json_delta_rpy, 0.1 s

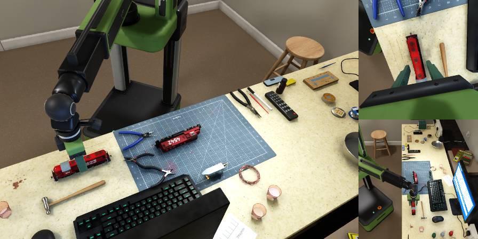R 711 151 42, 0 0 -100, 70 71 0, 52. Camera 1092 561 829, -64 -15 -75, -30 95 7

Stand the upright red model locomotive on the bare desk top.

{"arm": {"grip": 0.41}}
